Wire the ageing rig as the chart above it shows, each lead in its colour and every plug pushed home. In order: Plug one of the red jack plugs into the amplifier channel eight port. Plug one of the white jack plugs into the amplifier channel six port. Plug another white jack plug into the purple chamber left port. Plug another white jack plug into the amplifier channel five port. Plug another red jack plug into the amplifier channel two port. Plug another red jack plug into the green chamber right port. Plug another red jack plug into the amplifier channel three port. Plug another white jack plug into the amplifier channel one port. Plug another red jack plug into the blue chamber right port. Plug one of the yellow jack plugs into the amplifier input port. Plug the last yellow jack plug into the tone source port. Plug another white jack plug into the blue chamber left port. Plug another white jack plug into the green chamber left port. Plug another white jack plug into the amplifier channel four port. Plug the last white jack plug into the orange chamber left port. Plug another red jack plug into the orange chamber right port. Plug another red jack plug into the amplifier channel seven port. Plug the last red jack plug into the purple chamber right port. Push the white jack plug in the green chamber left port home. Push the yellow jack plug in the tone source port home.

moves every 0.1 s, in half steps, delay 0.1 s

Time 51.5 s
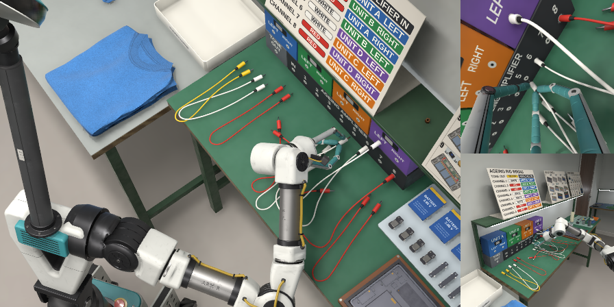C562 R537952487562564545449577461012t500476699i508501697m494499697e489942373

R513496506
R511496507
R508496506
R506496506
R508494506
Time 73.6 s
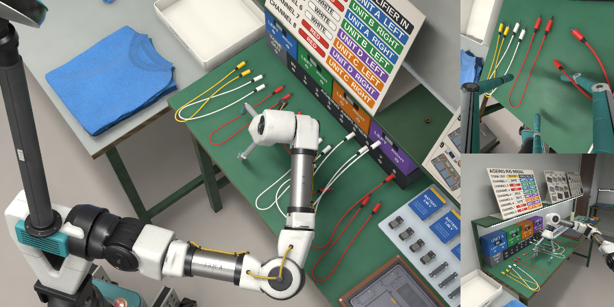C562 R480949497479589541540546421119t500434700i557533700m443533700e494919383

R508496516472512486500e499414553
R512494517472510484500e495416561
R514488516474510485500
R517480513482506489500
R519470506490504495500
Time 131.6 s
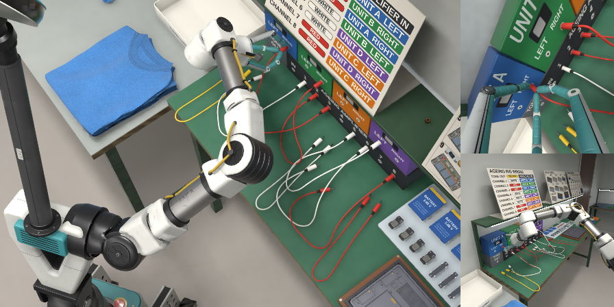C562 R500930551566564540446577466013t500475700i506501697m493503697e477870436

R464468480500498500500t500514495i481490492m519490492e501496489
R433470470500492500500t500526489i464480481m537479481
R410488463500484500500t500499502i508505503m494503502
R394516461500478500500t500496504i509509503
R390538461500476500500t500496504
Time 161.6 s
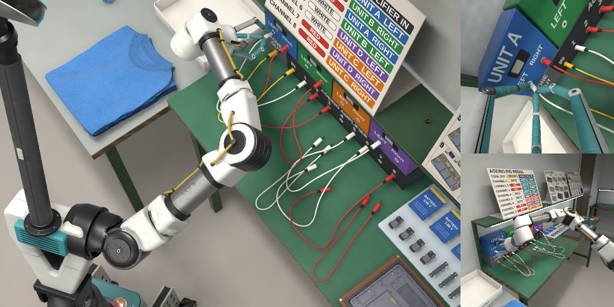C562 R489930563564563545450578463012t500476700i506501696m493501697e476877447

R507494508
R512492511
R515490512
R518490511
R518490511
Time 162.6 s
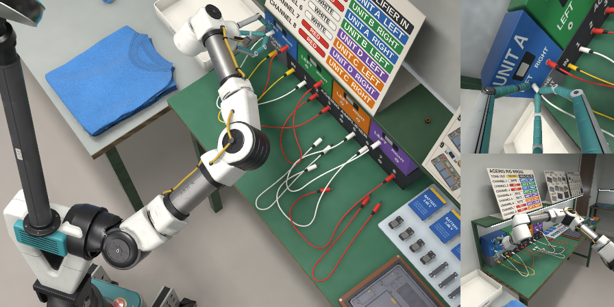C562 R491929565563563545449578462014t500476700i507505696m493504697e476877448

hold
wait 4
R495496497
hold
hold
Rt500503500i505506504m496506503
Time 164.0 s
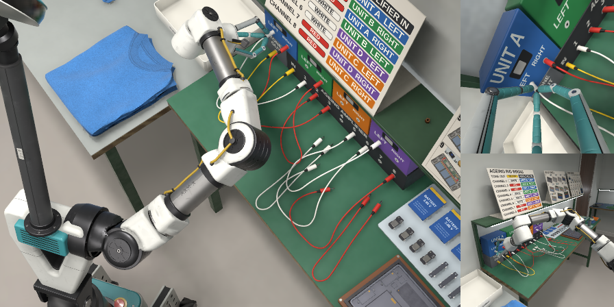C562 R489930564564563545450578463004t500489696i508502698m494501698e476876448

R477466474i505507502m493507502e504496488
R485464442i503503501m496503501e522500457
R506472411500498500500i501500500m499501500
R529484389498496501500m501499500
R539496382498494501500i499499500
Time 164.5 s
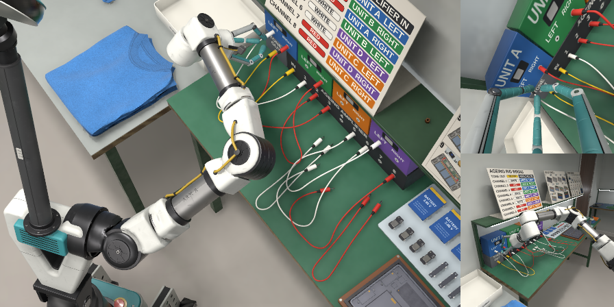C562 R488924553563562546450578463015t500487699i512507700m487507700e479875440

R538506380498494501500
R538512380498494501500e551562382
R537512382499494503500e546576384
R537512384499494503500
R538514386498494501500
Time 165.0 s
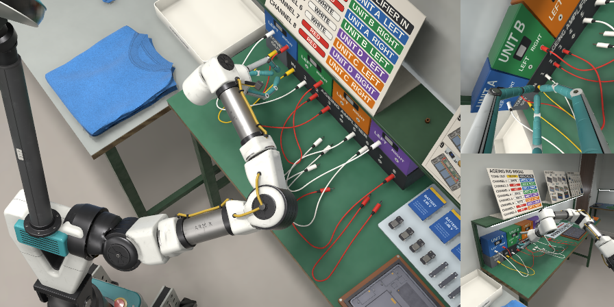C562 R497926526560563549451578460014t500487699i511506700m488507700e490885413

R536516387498494501500
R537518382498494501500
R536518380498494501500
R536518380498496501500
R535520385498496501500
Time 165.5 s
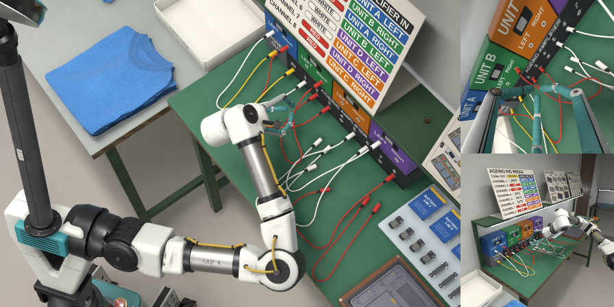C562 R506930500557564552453577457014t500487699i511506700m488506700e494910387

R530534406e473634433
R525546429e470614441
R516550453
R509542470499500498500
R503526484
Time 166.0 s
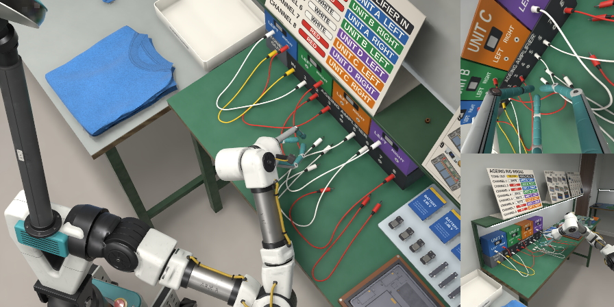C562 R512940483556564552454577456014t500487699i511506700m488506700e489938372

hold
hold
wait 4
R498498501
hold
hold
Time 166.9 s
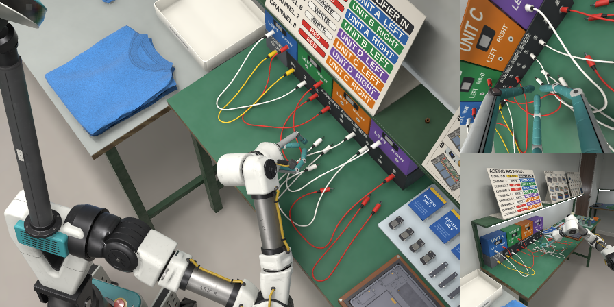C562 R512942482556564552454577455014t500487699i511506700m488506700e487943370

hold
R510510511
R520524523
R530538532
R530540534500502500500
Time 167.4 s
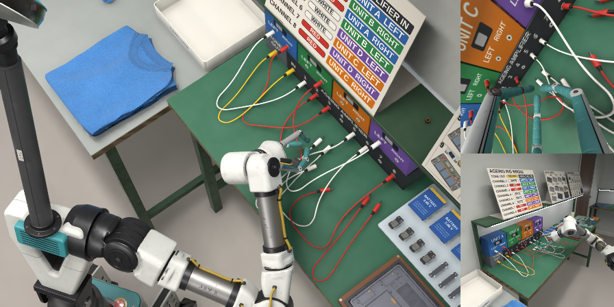C562 R515945484556564552454577455014t500487699i511506700m488506700e487943370

R527544531
R523546524
R513544515
R504534505
R498518501
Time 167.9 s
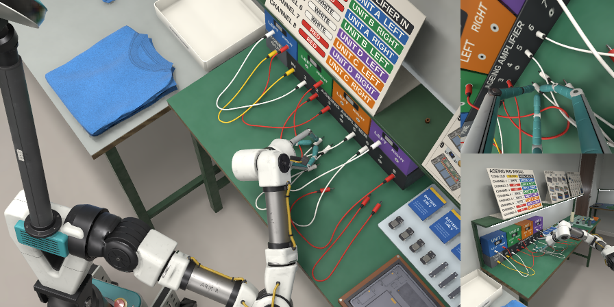C562 R521956490556564552453576455014t500487699i511506700m488506700e487942370

Ri500501500
Rm500503500
Ri500504501
Rm499504501
Ri500505501m499505501
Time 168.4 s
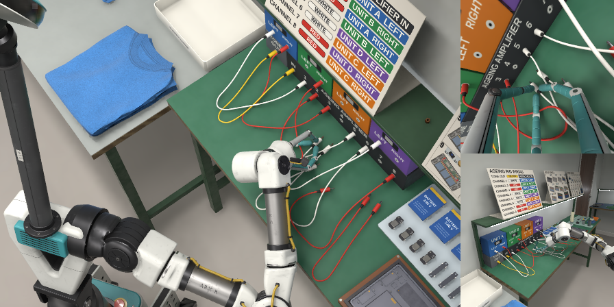C562 R520957490557564552454577456012t500487699i511504699m489504699e487943369

Rt500489500i486495495m514495495
Ri477491490m523491490
Ri480492491m520491491
Ri482496493m517496494
Ri483499494m516500495
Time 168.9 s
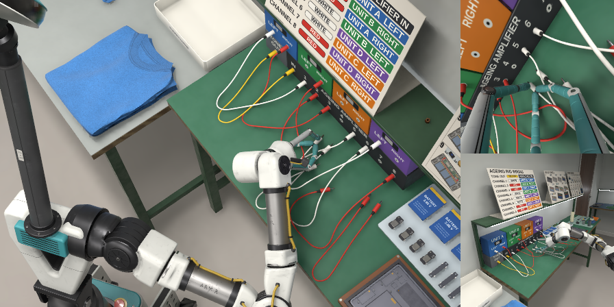C562 R521958490556564552453577455013t500476700i507498696m493499696e487944369

R497496499
Ri484499495
hold
hold
hold
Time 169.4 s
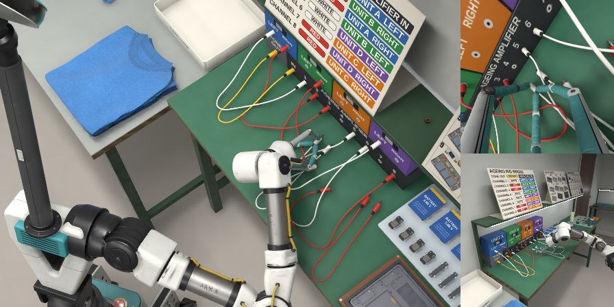C562 R521958490556564552454577456013t500476700i507499697m493501697e487944369

R497482499
R499472498
R499472498
hold
hold
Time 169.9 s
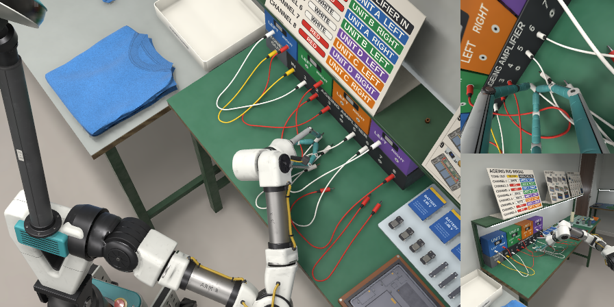C562 R521955490556564552454577456013t500476700i507499697m493501697e487942370

hold
R496474501
R495450504
R494416508500502500500
R491394511500504500500
R488380515500508500500
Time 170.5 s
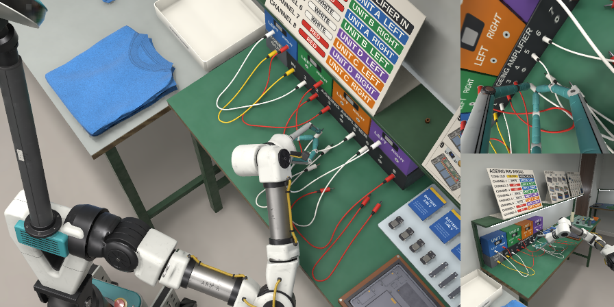C562 R521947491557564552453577456012t500476700i507499697m493501697e489938373

R484382520500508500500
R470410544500510500500
R454444572500510500500
R443476595500510500500e504374583
R438492605500508500500
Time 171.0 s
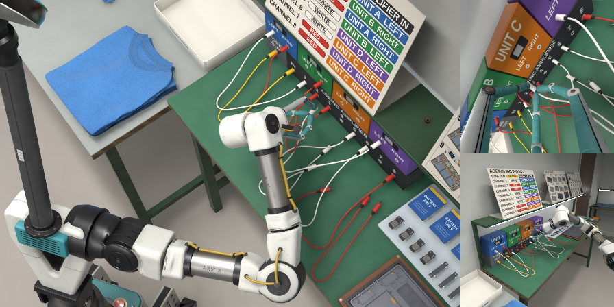C562 R516926498560565548450576459012t500476700i507499697m493501697e494913384

R438500605502508499500
R441502602502506499500
R455514587502504499500
R475528570500502500500
R500528551
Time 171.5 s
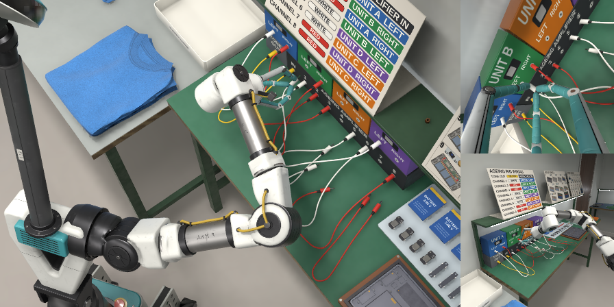C562 R505926521563564544448576462012t500476700i507499697m493502697e491889406

R518516534
R516504518
hold
hold
hold
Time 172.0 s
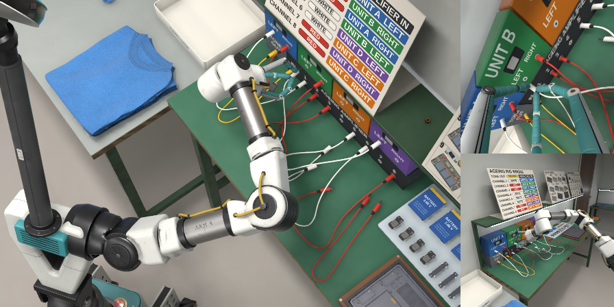C562 R506930529563565543448576462012t500476700i507499697m494502697e490886413

R497496499
hold
hold
R499496503499508503500
R501496508497516503500
R502496512495520504500e489484544
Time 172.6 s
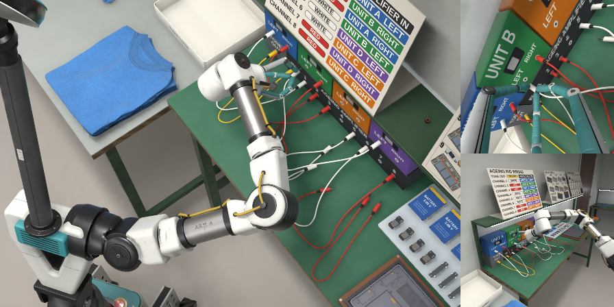C562 R507930529563565542446576463012t500476700i507499697m494502697e490886413

R502496512495520504500
R502494506497514503500
hold
hold
hold
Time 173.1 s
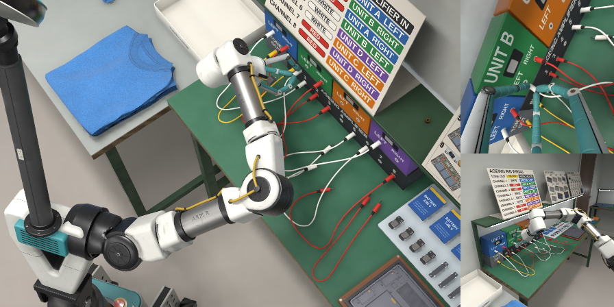C562 R508930530566568533441573467012t500476700i507499697m494502697e488882421

hold
R498498501500502500500
R501498504
R504496505500502500500
R504496505
R505494503
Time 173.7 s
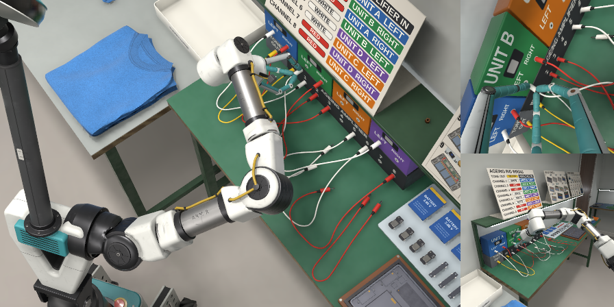C562 R508930531566568532440573468012t500476700i507499697m494502697e488882422

R505496503
R506496504
R506496506
R504494505
hold
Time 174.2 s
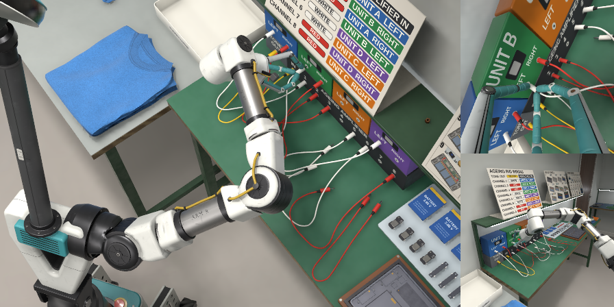C562 R510930532566568532440573468012t500476700i507500697m494503697e487882422

hold
hold
R506496504
R511494507
R514492510
R514490510
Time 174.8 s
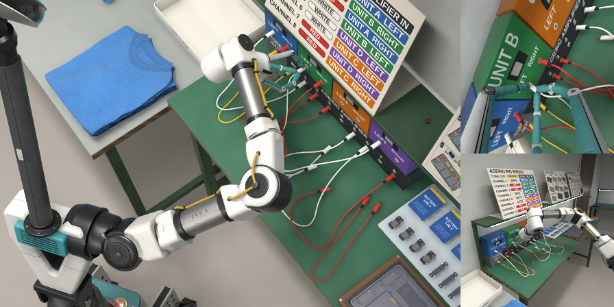C562 R511930533566568532440573468013t500476700i508501698m494503697e487882423

R515490512
R516492511
R516494509i482492493m514491494
R513498506i481490492m513489494
R502502499i481488492
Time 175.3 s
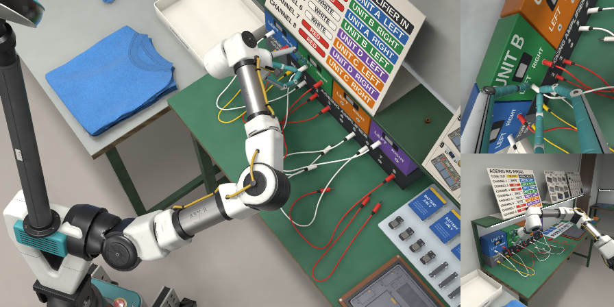C562 R512928534565569532440573467018t500476700i509507698m495509697e487881424

R492506494i481489492
R491504492i482491493m514491494
Ri483495494m515495494
hold
hold
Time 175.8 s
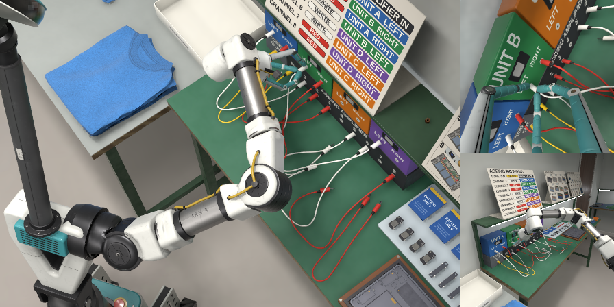C562 R512930533566568532440573468013t500476700i507500697m494503697e487881423

Rt500506500i502505502m496503502
R495494497t500511500
R484482489t500509497i490497496m508495497
R474472473t500518492i473486486m526484487
R476466441502498499500t500501501i504503501m496502501e515514449
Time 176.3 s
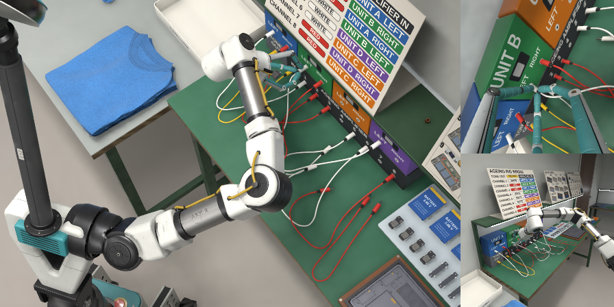C562 R511928533566568532440573468003t500486698i505501697m495503697e487881423

R489474409502494499500e527538415
R504492387502490499500m493507503e534566392
R513508380501488497500e532586382
R520522382501488497500e528608381
R520526384501488497500e520628384
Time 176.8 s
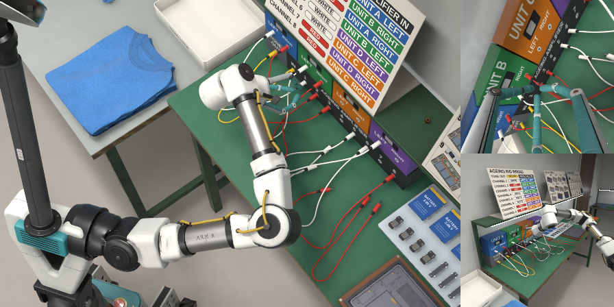C562 R510926512564567538443575465014t500486700i511506700m489506699e492890404

R522530381499488498500
R520530382499488498500
R518532382501488497500
R513536388501490497500e468676424
R510550410499492498500e460648435
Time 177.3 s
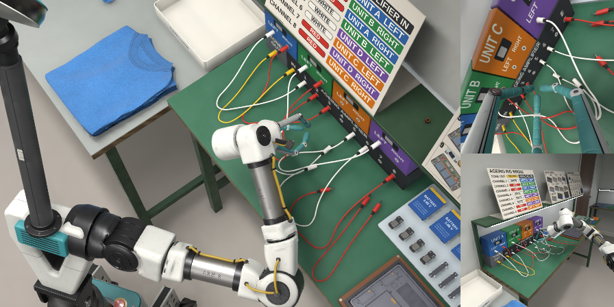C562 R515933486561565545448576461014t500486700i512506700m489506699e493924379

R506558437499494498500
R503556463
R501544478
R499524490
hold
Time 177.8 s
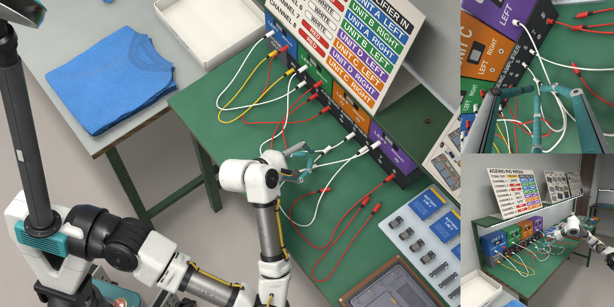C562 R516945474560564548450577459014t500486700i512506700m489506699e485949369

hold
R497498499
hold
R500500500
R514510510497498503500
R530524522494496506500
R542538530492494509500
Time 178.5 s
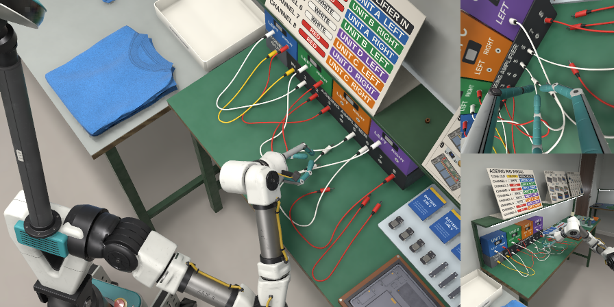C562 R517946475560565547450576459014t500486700i512506700m489506699e484950368

R542548530494494508500
R528546522
R515538514
R506522513
R507508515
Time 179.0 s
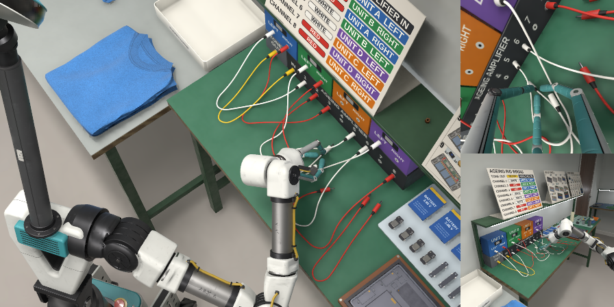C562 R525956480555570546448572454014t500486700i512506700m489506699e485949369

R508502518
R510502518i500504501m498503502
R506502513m497504502
Ri501505501
Ri501506502m496505502
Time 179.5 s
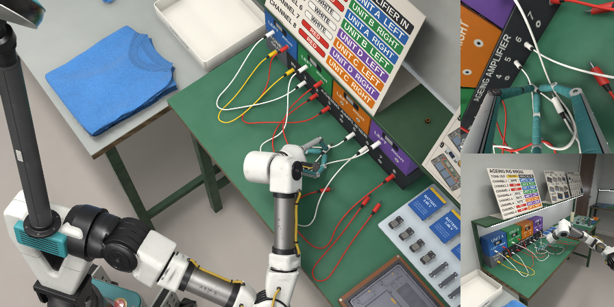C562 R526957484555569547448572454011t500487700i511504699m491504699e486947370

hold
Ri501506502m495506502
Ri502507502
Rm495506502
Rt500489500i487494495m516492493
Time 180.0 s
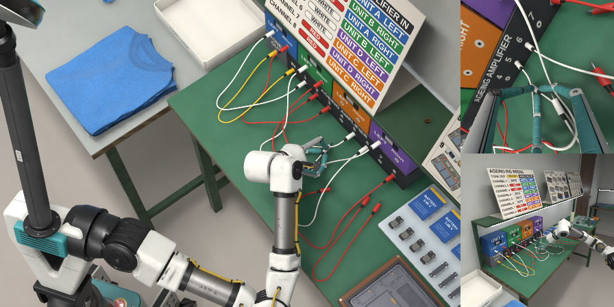C562 R527957484555569547448572454011t500487700i510505699m490505699e486947370

Ri478489490m522488490
Ri480490491m520489491
Ri482497493m516496494
Ri483501494m516500494
Rm515501495
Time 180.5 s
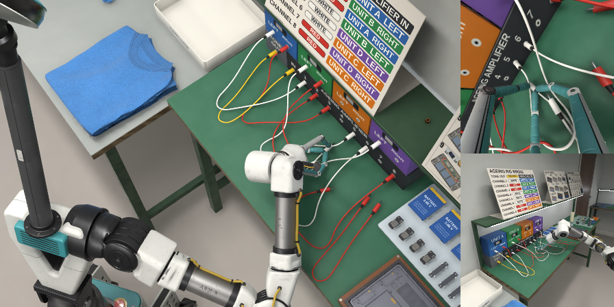C562 R527958484555570546448572454013t500476700i507499697m494498696e486947370

hold
hold
hold
hold
hold
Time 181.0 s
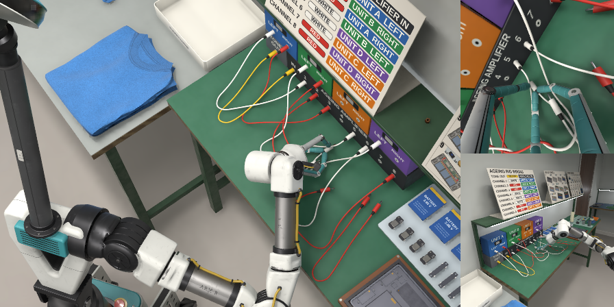C562 R527958484555570547448572454012t500476700i507501697m494498696e486947370

hold
R497482499
R497470499
R497472499
hold
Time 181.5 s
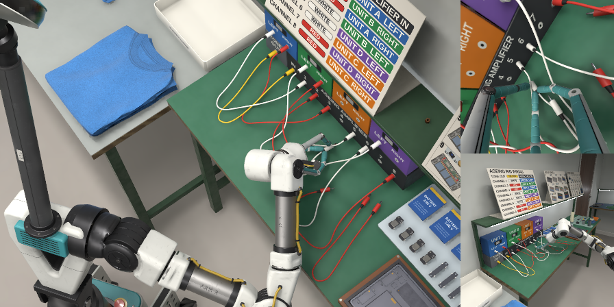C562 R527955484555569547448572454012t500476700i507502697m494498696e487946371

hold
hold
hold
hold
hold
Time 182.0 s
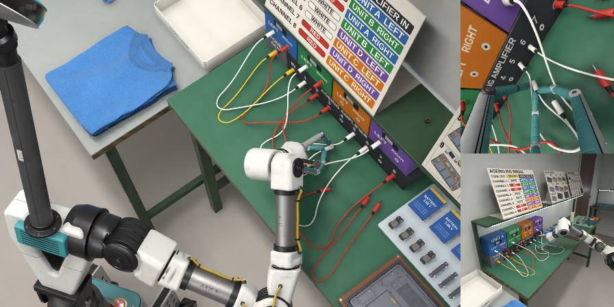C562 R527954484555570547448572454012t500476700i506504697m494498696e487945371

hold
hold
hold
hold
hold
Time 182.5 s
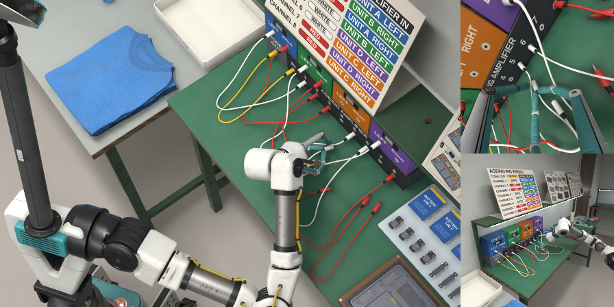C562 R527954484555570547448572454012t500476700i506504697m494498696e487945371

hold
hold
hold
hold
R498506501
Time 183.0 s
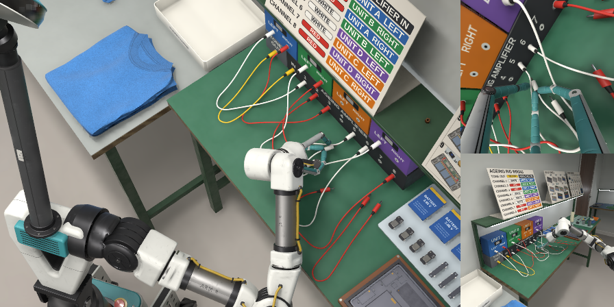C562 R527954484555570547448572454012t500476700i506504697m494498696e487945371

R496516501
R496516501
hold
hold
hold
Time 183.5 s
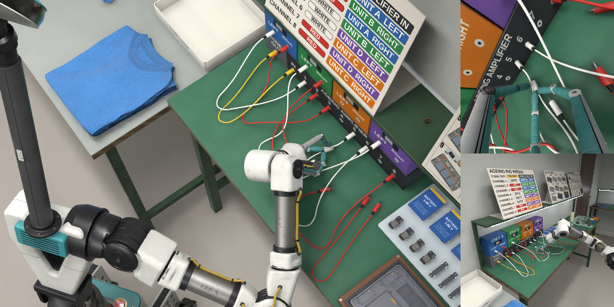C562 R527957484555570547448572454012t500476700i506504697m494498696e486947371

R491484492
R482474483
R468470475
R461476471e492510490
R457476472
R461470477
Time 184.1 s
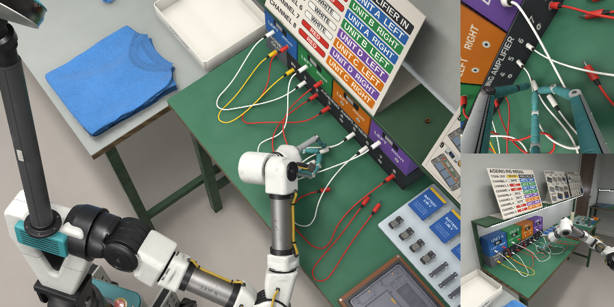C562 R523953481555569547448572454012t500476700i506504697m494498696e486948370

R470462487
R477462495
R487474498
R493486498
hold
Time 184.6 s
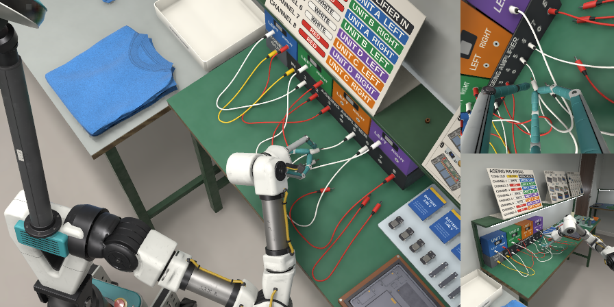C562 R517947478555569547448572454012t500476700i506504697m494498696e487945371

hold
hold
R506496517500494500500
R516496537502488499500
R529500562501480497500
R535504575503476497500
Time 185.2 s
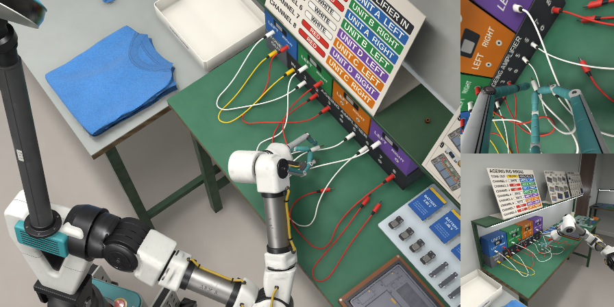C562 R518946481553570548449572453012t500476700i506504697m494498696e487944371

R541514573505474496500
R542522562505478496500
R537524542
R528520528
R515512514502498499500
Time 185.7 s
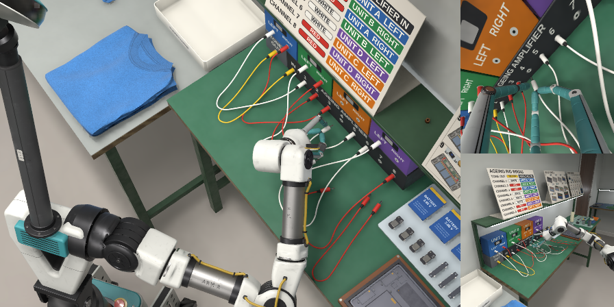C562 R527950496546568557459574446012t500476700i506504697m494498696e489940374

hold
hold
hold
R504496499501496497500
R510498499501492497500
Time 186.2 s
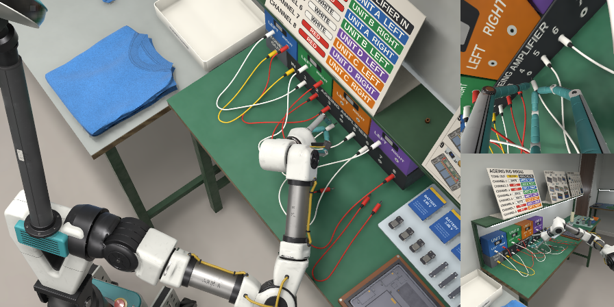C562 R529952498546567558459574447012t500476700i506504697m494498696e490939374

R513498502
R512498504
R509496508
R506496506
R506496506
